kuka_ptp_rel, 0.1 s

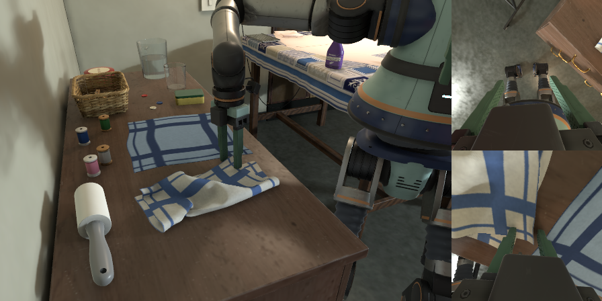R joints 54 94 -67 118 -93 76 -130, 317 -420 13, 2 3 -100, -42 -91 -4, 36. L joints 127 10 -95 92 -54 90 -98, 344 -18 257, 0 0 -100, 0 -100 0, 80. Torso joints 330. Camera 900 -176 398, -80 -35 -50, -40 92 -1

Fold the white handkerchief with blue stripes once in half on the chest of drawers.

R: PTP_REL {A1 -0.01, A2 -0.41, A3 0.11, A4 0.22, A5 -0.22, A6 0.16, A7 0.61}
R: GRIP(0.0)
L: PTP_REL {A1 0.03, A2 -0.11, A3 0.01, A4 -0.06, A5 0.02, A6 0.01, A7 0.05}
